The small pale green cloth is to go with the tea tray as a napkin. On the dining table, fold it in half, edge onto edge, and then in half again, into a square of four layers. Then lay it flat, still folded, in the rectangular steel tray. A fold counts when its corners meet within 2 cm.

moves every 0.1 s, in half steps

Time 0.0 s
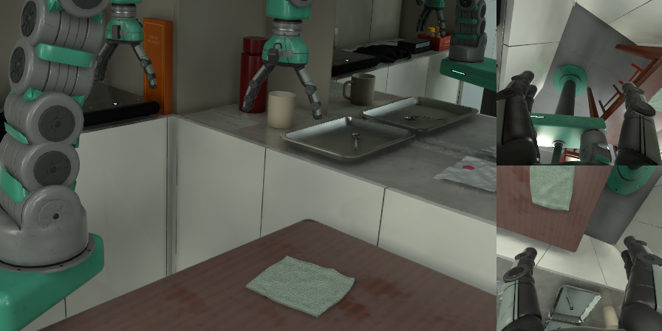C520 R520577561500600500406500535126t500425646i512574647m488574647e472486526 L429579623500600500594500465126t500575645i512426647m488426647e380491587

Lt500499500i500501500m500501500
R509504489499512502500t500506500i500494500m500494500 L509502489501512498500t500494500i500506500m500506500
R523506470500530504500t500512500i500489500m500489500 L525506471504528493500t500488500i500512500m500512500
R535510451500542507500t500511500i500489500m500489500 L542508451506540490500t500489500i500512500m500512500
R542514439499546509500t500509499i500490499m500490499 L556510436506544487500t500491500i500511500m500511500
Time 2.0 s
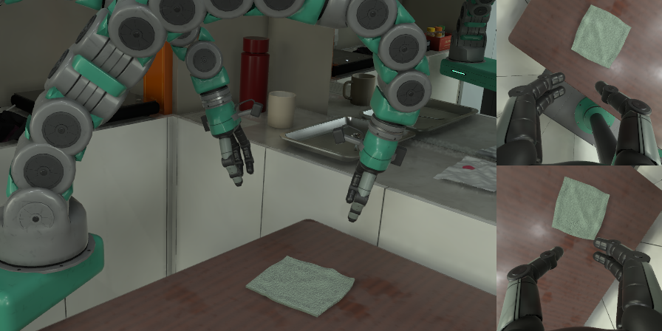C520 R553609508480597514528492595043t500468645i512528646m488528646e511511493 L503610542535593492475501403043t500532645i512472646m488472646e419516547

R500576481499544506500 L572580432504544486500
R489576491499542506500 L565576443504542486500
R484576500499538506500 L551574458504538486500
R482566506500528504500i500501500m500501500 L537562471502528489500
R483552508 L525550482
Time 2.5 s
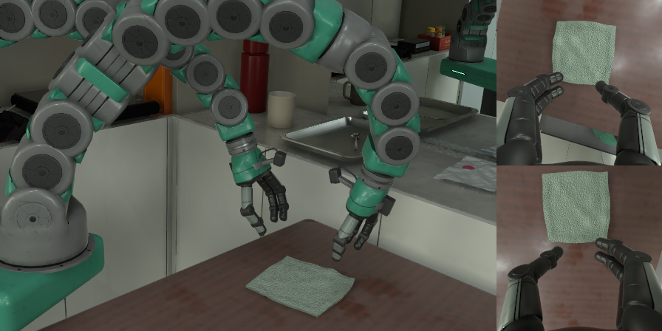C520 R550629507480596520558495581047t500467646i512532647m488532647e515522487 L517629530538591483446507416047t500533646i512469647m488469647e433534543

R489530507 L515528490
L505510499
R500502500 L502502501
L502500501501500498500
hold
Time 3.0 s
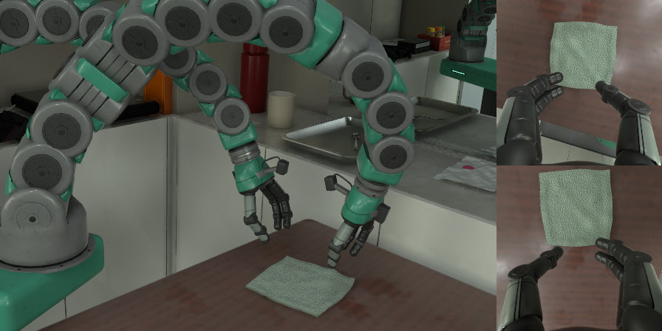C520 R549631508480596520558495581048t500467646i512532647m488532647e515524486 L518631529539590483446507416047t500533646i512468647m488468647e435537543

R496510502e503500507 L503512499
R490526505500502500500 L509528496
R485540505 L512540491500502500500
R485542505 L512542491
R488542504 L509544494
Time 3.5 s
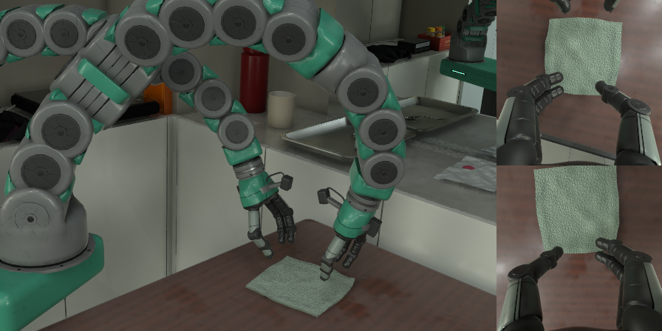C520 R546639509480596520558495581048t500467646i512532647m488532647e516527487 L521639527539590483445508417047t500533646i512468647m488468647e438543542

R492542505 L508542495
R493542503500502500500 L505542496
R493542503 L504542498501502498500
R496536502 L501538498
R497526501 L501528498
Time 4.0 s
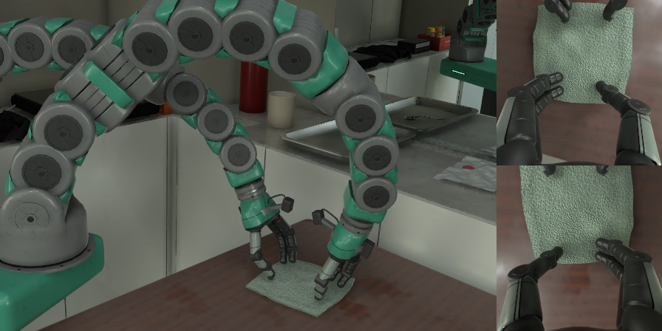C520 R545650510480596520559495580048t500467646i512532647m488532647e519534487 L522650527539590483445508417047t500533646i512468647m488468647e441551541

R498514499 L500516500
L500506500
hold
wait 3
R499504502 L502502501
hold
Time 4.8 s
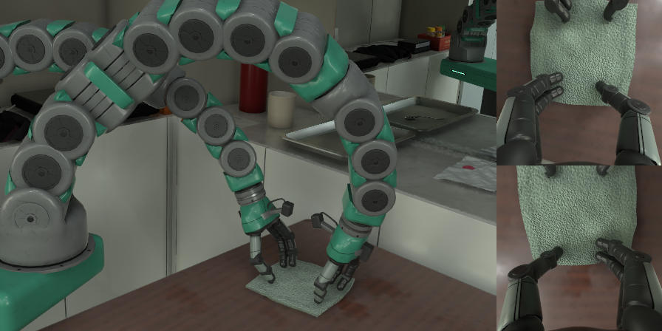C520 R545651509481596520559495580048t500467646i512532647m488532646e520535487 L522651527539590483445508417047t500533646i512468647m488468647e442553541

L500502500
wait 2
Rt500503500i500497500m500497500 Lt500496500i500504500m500504500
Rt500505500i500495500m500495500 L501502498t500494500i500505500m500505500
Ri500495500 Li500505500m500505500
R500502500t500505500i500495500m500495500 Lt500494500i500505500m500505500
Rt500505500i500495500m500495500 Lt500494500i500505500m500505500
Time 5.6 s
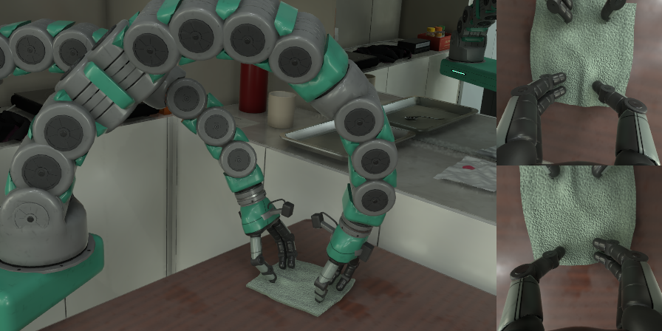C520 R545651510481596520559495580041t500470646i512527647m488529646e520535487 L522651526540590483445508417038t500528646i512473647m488472647e442553541

Rt500505500i500495500m500495500 L502502501t500494500i500505500m500505500
R497504501t500506500i500495500m500495500 Lt500494500i500505500m500505500
Rt500506500i500495500m500495500 L500502500t500494500i500505500m500506500
Rt500506500i500495500 Lt500494500i500505500
R500502500t500506500i500495500m500495500 Lt500494500i500505500m500506500
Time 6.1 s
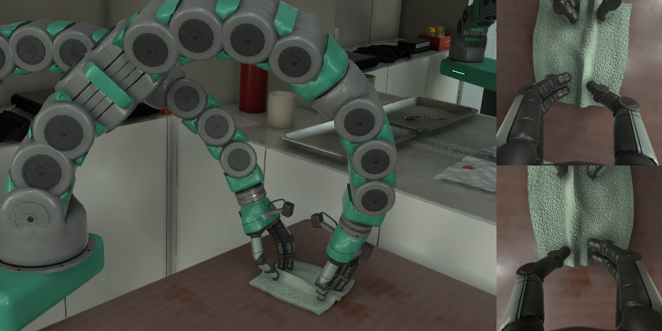C520 R545651510481596521559495580026t500479646i512519647m488525646e520535487 L522651527540590483445509417021t500518646i512481647m488478647e442553541

Rt500506500i500495500 Lt500494500i500505500m500506500
Rt500506500i500495500m500495500 Lt500494500i500505500m500506500
R497504501t500506500i500495500m500495500 Lt500494500i500505500m500507500
Rt500506500i500495500m500495500 Lt500494499i500505500m500507499
Rt500506500i500495500m500495500 Lt500494499i500505500m500507499
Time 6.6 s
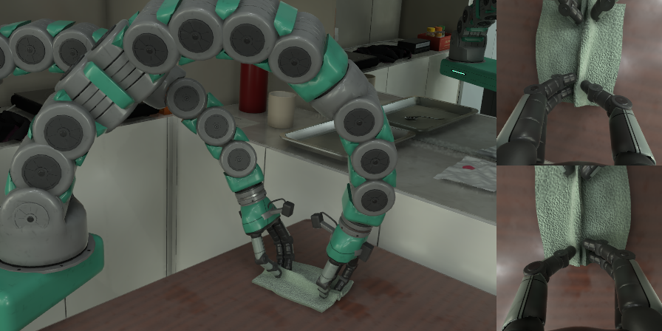C520 R545651510481596521559494580012t500488646i512512647m488521647e520535487 L522651527540590483445509417006t500509646i512488647m488484648e442553541

Rt500506500i500495500m500495500 Lt500494500i500506500m500507499
R500502500t500506500i500494500m500495500 Lt500495500i500506500m500507499
R500504500t500506500i500494500m500495500 Lt500494499i500507499m500502499
Rt500507499i500493499m500494500 Lt500498499i500508499
R498504499t500502499i500494499m500499500 Lt500496498i500505498m500503499
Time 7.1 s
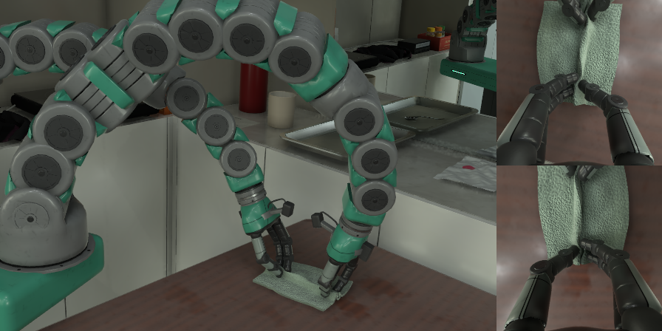C520 R545651510481596521559494580004t500492647i512509648m488518647e520535487 L522651526540590483445509417001t500507647i512492649m488486647e442553541

R498504499t500513494i500489495m500491497 Lt500487494i500511495m500510497
Rt500522488i500482491m500485494 Lt500478488i500517491m500517493
R500502500t500527484i500478488m500481492 Lt500474484i500521488m500520491
Lt500475485i500521489
Lm500518492
Ri500478489
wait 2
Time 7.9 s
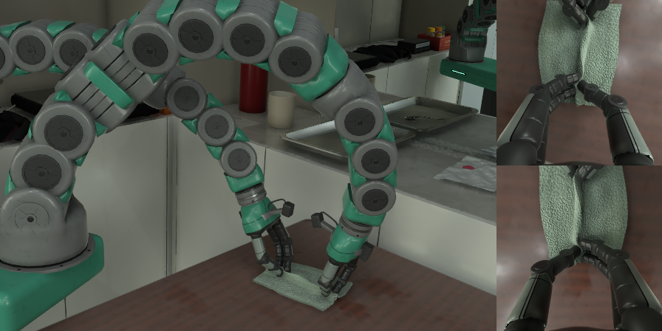C520 R545651509481596521559495580000t500494646i512508648m488512645e520535487 L522651526540590483445509417000t500505646i512492647m488489646e442553541

R493486496497500501500 L494486494495504504500
R488474493497498501500 L492474490490506508500
R492478493497498501500 L494478494492506505500
hold
hold
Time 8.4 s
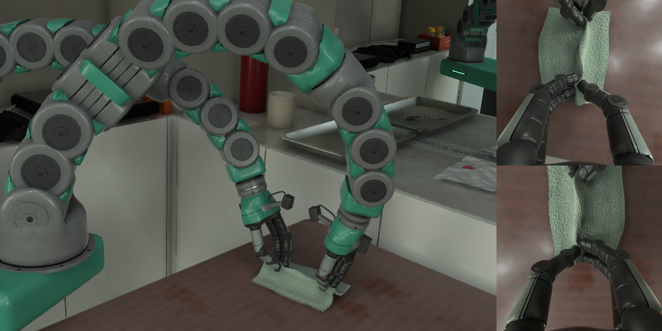C520 R543647508480596518558497581000t500495646i512508648m488512645e518532487 L521647525536590478442503419000t500505646i512493647m488490646e442551543

hold
L500500500
R498494499499500502500 L498496496499500502500
R484474488492500505500 L486476484491498506500
R471456475487498511500 L474454473487498511500
R467456470486498512500 L471454471486500512500
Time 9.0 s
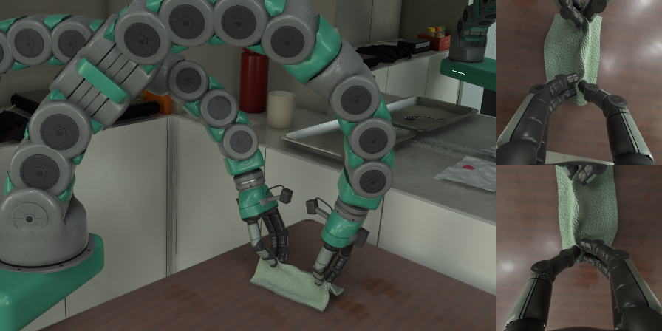C520 R540642506477596514558502581000t500495646i512508648m488511645e516527489 L518642522533590473442497418000t500505646i512493647m488490646e440547543

R468466471486500512500 L468466471487502511500
R470470472487500511500 L472470473488500509500
R473472474488500509500 L471472475488500509500
R472476476488500509500 L471476475488500509500
R470482477489500510500 L470482477488500509500i500520490
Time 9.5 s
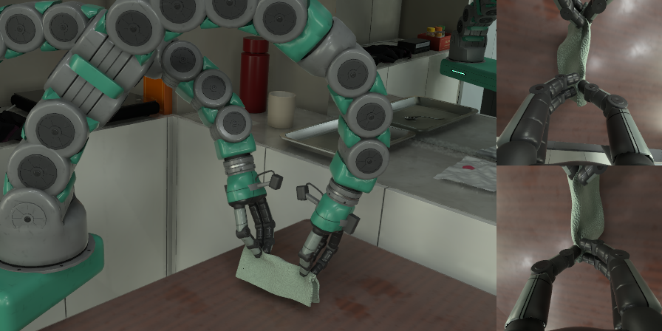C520 R532634498469595503557517580000t500495646i512508648m488511645e512521492 L510635515526589463443483419000t500505646i512493647m488490646e437541544

R470484477489500510500 L470484477487500511500
R475486480487500511500 L474486482487502511500
R489494495484500511500 L490494497486502512500
R505506515483500513500 L508504514483500513500
R519520530482500515500m500487495 L519520530483500513500
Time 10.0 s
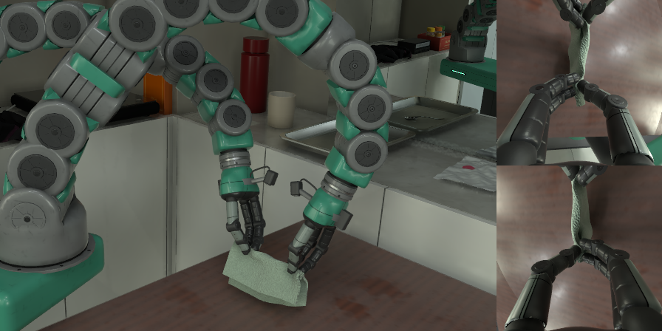C520 R527632496460591491555532577000t500495646i512508647m488511645e514521499 L505632512517586452445468423000t500505646i512493647m488490646e438542549

R529532541483500513500 L527532540484500511500
R529540545488500509500 L533538546486500508500
R533542546491498504500 L531544545489500507500
R532542543493500503500 L531544545492500505500
R531538542496500502500 L531540542496500502500
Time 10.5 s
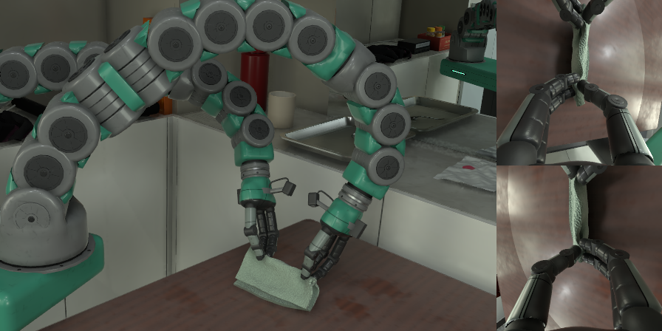C520 R535642507453586481552544573000t500495646i512508647m488511645e526535515 L513641523511581443448455427000t500505646i512493647m488490646e447562560

R525532536 L525536536
R521528531 L521528531
R520518521 L512522523
R512512514 L511510516
R506506506500500500500 L505506508
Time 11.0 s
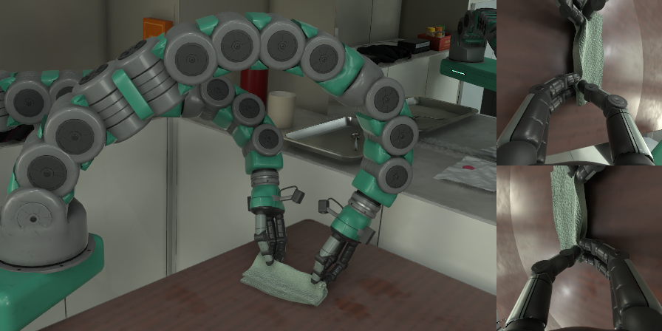C520 R541648514452586481552545573000t500495646i512508647m488511645e531542521 L518648531510581442448455427000t500505646i512493647m488490646e451575565

hold
R500502500
hold
Ri500479490m500488495 Lt500477486m500516493
Rt500513491i500489494m500495497 Lt500488492i500510494m500508496
Rt500491498i500508499m500509501 Lt500509498i500491499m500492500
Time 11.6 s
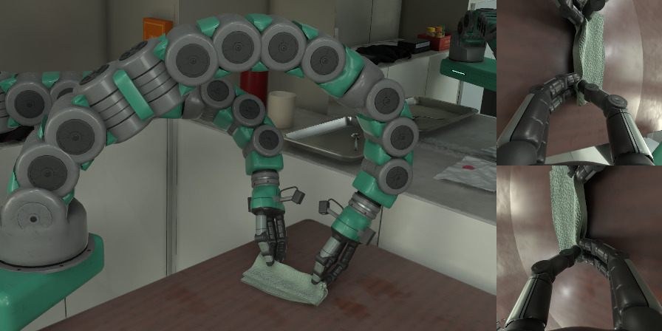C520 R541648514452586481552545573000t500494646i512508647m488511645e531543521 L518648531510581442448455427000t500505646i512493647m488490646e450575565

Rt500481499i500518499m500519502 Lt500519500i500482500m500481501
Rt500474500i500521500m500520502 Lt500526500i500478500m500479501
Rt500480501i500518500m500511501 Lt500520501i500482501
Rt500490500i500509500m500505500 Lt500510500i500491500m500494500
Rm500501500
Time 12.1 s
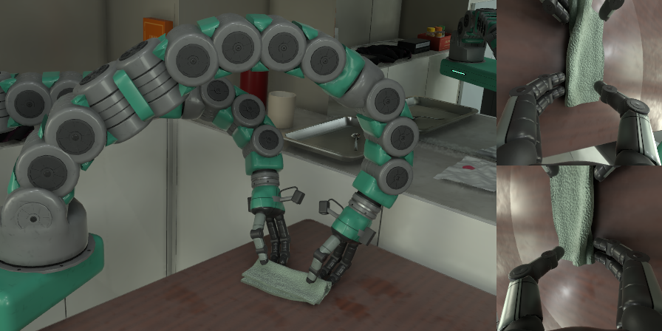C520 R541648514452586481552545573045t500468645i512530646m488531647e531543521 L518648531510581442448455427044t500531645i512470647m488470646e450575565

R500498500 L502500501
R504492505 L506492506
R507482511 L510482511
R512472519 L513472517
R515468521 L514464523
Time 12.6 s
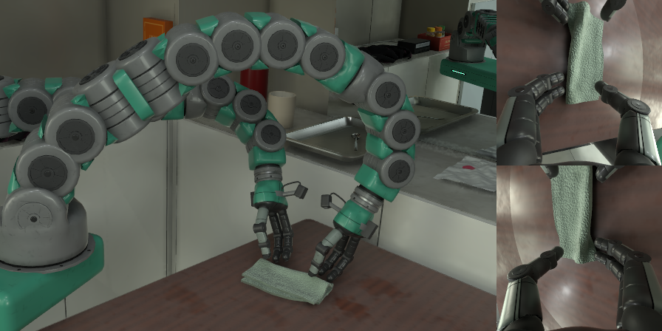C520 R542645517452586481552545573046t500468645i512530646m488531646e531541523 L520645533510581442448455427045t500532645i512470647m488470646e451577567

R512474514500496500500 L499464525500498500500
R507482504503494499500 L479468523e483428513
R502486497504490498500 L468464522503496502500e476406513
R502488497505484499500 L456460534507496504500e468404514
R501488498508480498500 L449456537509494505500
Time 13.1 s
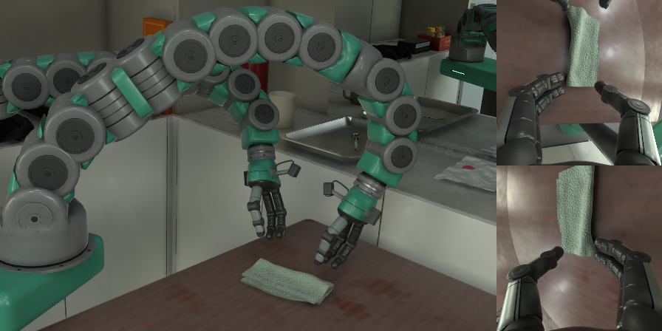C520 R544640518455587479546543578046t500468645i512530646m488531646e529538524 L515636540511582444451456425045t500532645i512470647m488470646e446562570

R500486500509476496500 L442454542509494505500
R500484500509474496500 L435452549511494505500
R498484499509474496500 L426448556510494506500
R496484500509470496500 L418444565512492507500
R493482500512468496500 L407444572514490508500
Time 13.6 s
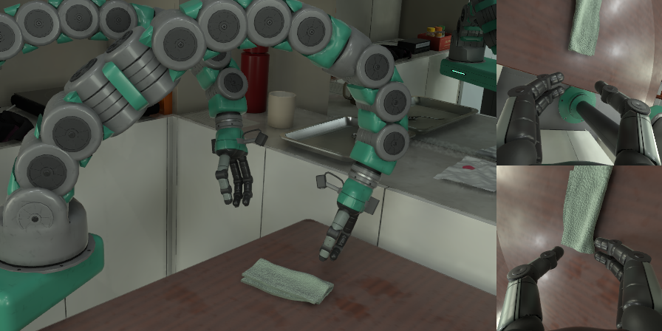C520 R544636518463590477527534590046t500468645i512530646m488531646e524531525 L496623554512587452458461418045t500532645i512470647m488470646e431536577

R492480502512466496500 L399442577514490508500
R490482501512466496500 L398444579514490508500
R487486502512464496500 L397446580513492510500
R486486503514466497500 L397450580513492510500
R485486505513466494500 L399450581514490508500
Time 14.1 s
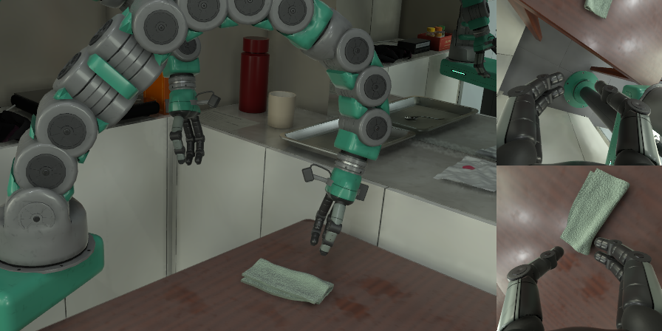C520 R541631518474594478498522597046t500468645i512530646m488531646e515522524 L469609574512593464469469410045t500532645i512470647m488470646e407514585

R484492504512466496500 L399452581514490508500
R481492505514466497500 L396452582513490510500
R484492504515466495500e466476486 L396454582513490510500
R481494505512466496500e467478489 L398456583514490508500
R484498504512466496500 L396456582514490508500
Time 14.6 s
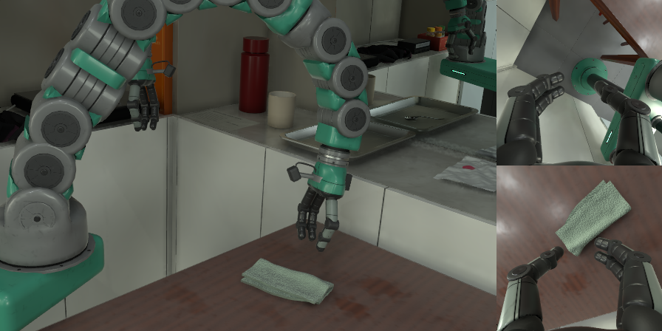C520 R537630519484597482471512595046t500468645i512530646m488531646e506516521 L444598593510596475478478405045t500532645i512470647m488470646e384499589

R481498505512466496500 L395456581513490510500e422462516
R481498505512466496500 L396458582513490510500
R482500506514466497500 L396458582514488508500
R481506505514466497500 L395460584514488508500
R484506504512466496500 L405464576514490508500
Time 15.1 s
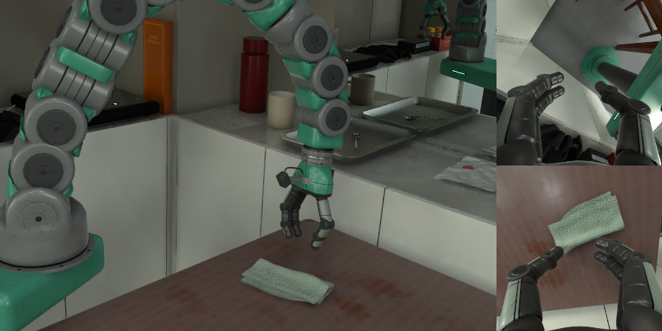C520 R532630521493599491440503580046t500468645i512530646m488531646e499513513 L413586617506599488490489401045t500532645i512470647m488470646e363490592

R485506505513466494500 L419468563514490508500
R486510503514464497500 L439476550513490510500
R489514503514466497500 L456484538511488509500
R493512500509476496500 L474492524509492505500
L489496510
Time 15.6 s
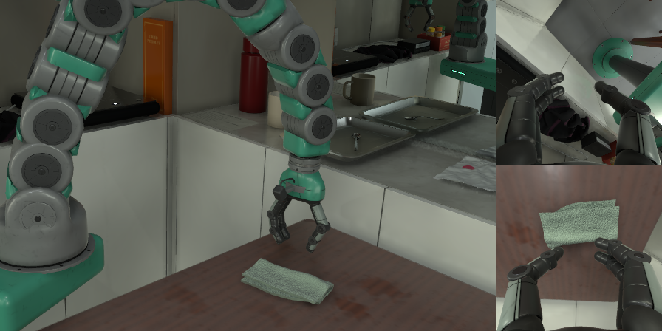C520 R529633522499600500419499559046t500468645i512530646m488531646e496513504 L398581629501600499499499400045t500532645i512470647m488470646e355486590

hold
hold
R497514493502500501500
R492528486502498501500
R492534483
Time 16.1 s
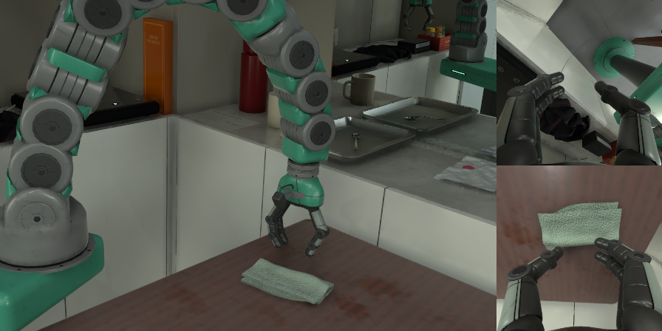C520 R529636521499600501419498558046t500468645i512530646m488531646e497515502 L398581629500600499499499400045t500532645i512470647m488470646e355486590

R490536485500498500500
R491538488499498502500
R495538490500498500500
R499536495500498500500
R498536496500498500500
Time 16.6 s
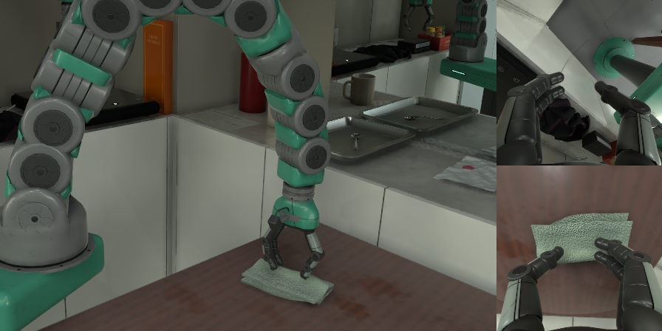C520 R527646518498600501418498557046t500468645i512530646m488531646e501522501 L398581629500600499499499400045t500532645i512470647m488470646e355486590

R499530497
R501520498
R500510500
R500504500
hold
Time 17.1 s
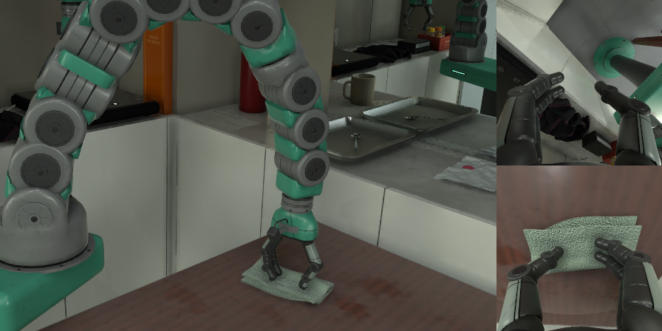C520 R527650518498600501417498556046t500468645i512530646m488531646e503525502 L398581629500600499499499400045t500532645i512470647m488470646e355486590

Rt500501500
Rt500502500i500498500m500497500
R500502500t500504500i500495500m500495500
R500504500t500504500
Rt500504500i500495500m500495500
Rt500504500i500495500m500495500
R500504500t500504500i500495500m500495500
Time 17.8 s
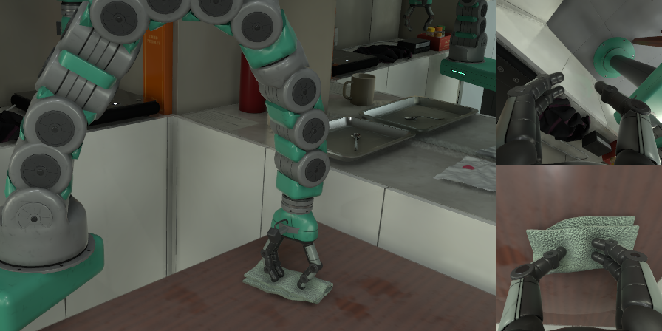C520 R527651518498600501417498556035t500473645i512525646m488525647e503525502 L398581629500600499499499400045t500532645i512470647m488470646e355486590

Rt500504500i500495500m500495500
Rt500504500i500495500m500495500
Rt500504500i500495500m500495500
R500504500t500504500i500495500m500495500
Rt500504500i500495500m500495500
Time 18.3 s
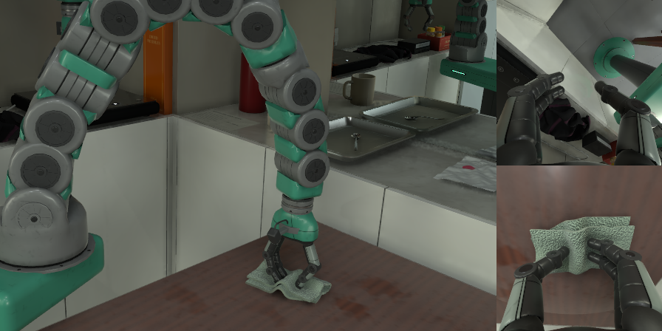C520 R527651518498600501417498556025t500477645i512519647m488519647e503525502 L398581629500600499499499400045t500532645i512470647m488470646e355486590

Rt500504500i500495500m500495500
Rt500504500i500495500m500495500
Rt500504500i500495500m500495500
Rt500504500i500495500m500494500
Rt500505500i500495500m500494500
